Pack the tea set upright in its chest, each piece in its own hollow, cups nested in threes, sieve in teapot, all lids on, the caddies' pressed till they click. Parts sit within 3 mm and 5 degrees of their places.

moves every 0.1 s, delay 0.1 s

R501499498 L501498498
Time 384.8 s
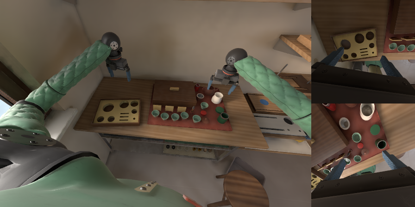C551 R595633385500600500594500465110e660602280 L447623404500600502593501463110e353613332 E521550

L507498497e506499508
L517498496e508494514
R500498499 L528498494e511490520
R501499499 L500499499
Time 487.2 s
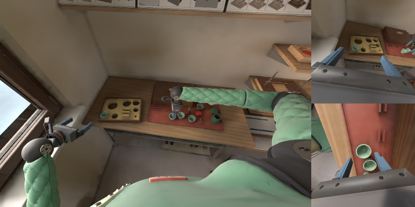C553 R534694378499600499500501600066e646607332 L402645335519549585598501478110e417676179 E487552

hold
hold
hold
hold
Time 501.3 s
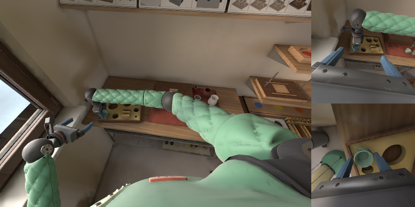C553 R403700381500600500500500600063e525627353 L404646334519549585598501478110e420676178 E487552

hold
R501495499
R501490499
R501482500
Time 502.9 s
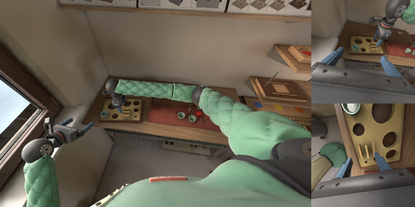C553 R446681381500600500500500600066e569624359 L403645334519549585598501478110e419676178 E487552

R555498499e550495496
R553498498
R553499499
R553500498
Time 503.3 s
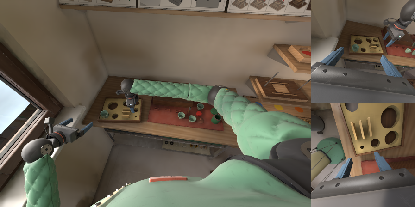C553 R467681380500600500500500600066e590622356 L403645334519549585598501478110e418676178 E487552

R553500499
R554500500500501500500
R553499500e547487487
R554500499
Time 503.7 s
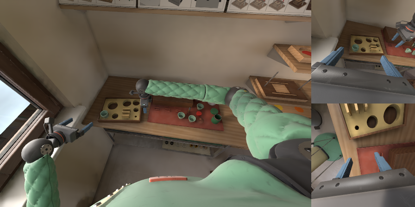C553 R488681380499600500501500600066e610619351 L403645334519549585598501478110e418676178 E487552

R555500499
R553501498499500500500
R552500498
R551499499
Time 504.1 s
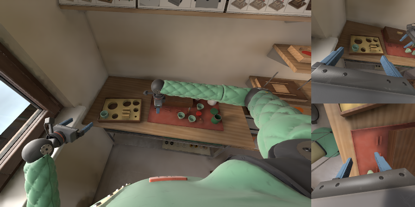C553 R510682380499600499501501600066e629613343 L403646334519549585598501478110e418676178 E487552

R552498501
R552498500
R550499499e536478480
R552500498
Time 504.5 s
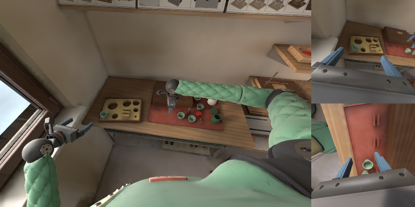C553 R529682380499600499501501600066e642607336 L403646334519549585598501478110e417676179 E487552

R551502498
R542512498
R530522499
R516526500
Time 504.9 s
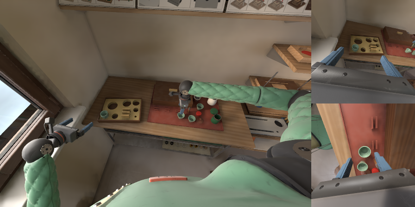C553 R548687380499600499501501600066e656599325 L402646335519549585598501478110e417676179 E487552

R506524500
R500517500
R500511499
R500504498
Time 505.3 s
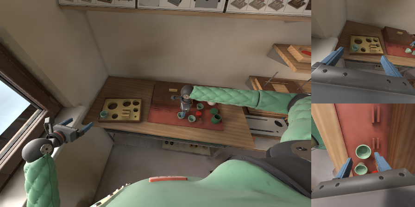C553 R550695380499600499501501600066e656601324 L402646335519549585598501478110e417676179 E487552

hold
hold
hold
hold
hold
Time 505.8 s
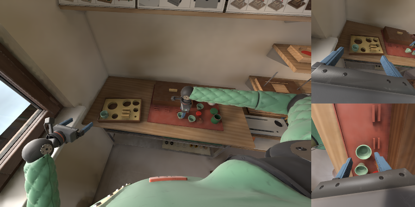C553 R550696380499600499501501600066e656602324 L402646335519549585598501478110e417676179 E487552

R498498499
R497498499
hold
hold
hold
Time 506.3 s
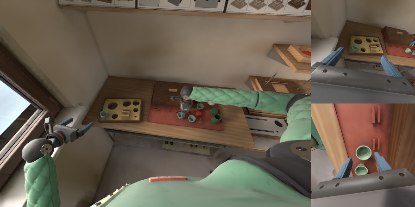C553 R550695380499600499501501600066e655602324 L402646335519549585598501478110e417676179 E487552

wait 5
R500501499
R500504500
R500509500
R500513500
R499517500
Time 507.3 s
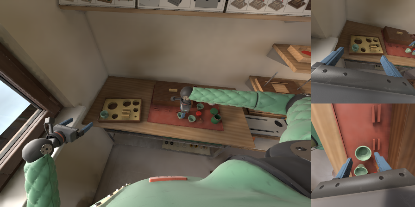C553 R550698381500600499501501600066e655603324 L402646335519549585598501478110e417676179 E487552

R499517499
R499513498
R499507498
R499503499
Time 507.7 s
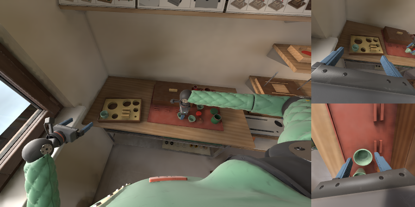C553 R550705381499600499501501600066e653606324 L402646335519549585598501478110e417676179 E487552

R500500499
hold
hold
R499499499500499500496
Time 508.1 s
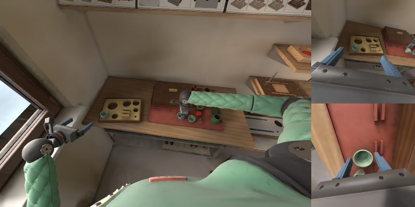C553 R550706381499600499501501600066e653607324 L402646335519549585598501478110e417676179 E487552

hold
hold
R500498499501500500496
hold
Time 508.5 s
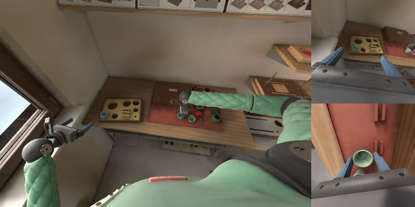C553 R550706381499600500500500600058e653607324 L402646335519549585598501478110e417676179 E487552

R499498499500500500496
R499498499
R499498499500500500496
hold
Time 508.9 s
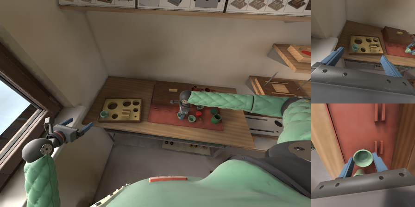C553 R550706381499600499500501600055e653607324 L402646335519549585598501478110e417676179 E487552

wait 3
R500495499
R500491500
R499484500
R498477499e502490505
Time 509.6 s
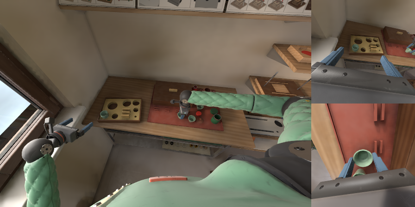C553 R550704381499600500500500600055e654605324 L402646335519549585598501478110e417676179 E487552

R497467499
R495461499
R486459498
R476463498
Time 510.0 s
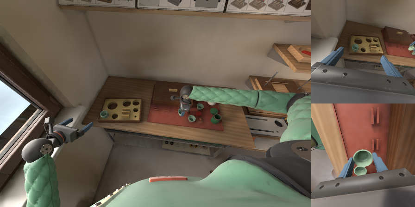C553 R549693381499600500500500600055e655601325 L402645334519549585598501478110e417676179 E487552

R463472498
R455484498
R451492498
R452496498
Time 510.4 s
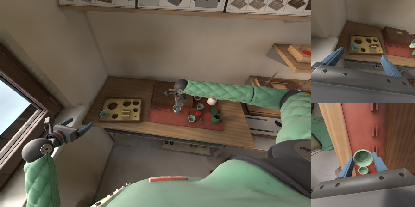C553 R534681381499600500500500600055e645605334 L402646335519549585598501478110e417676179 E487552

R451499498e461518524
R449500499
R450499500
R449498500
